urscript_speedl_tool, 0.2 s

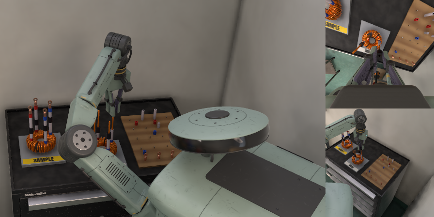R -60 1056 1529, 0 100 0, 81 0 58, 13. Base. Camera 1244, 6 56 83, 99 -10 0

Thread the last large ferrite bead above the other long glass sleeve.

speedl(in_tool([0.001, -0.003, 0.057, 0.00, 0.00, 0.00]), a=5)
rq_move(255)
set_base([0.000, 0.000, 0.00])
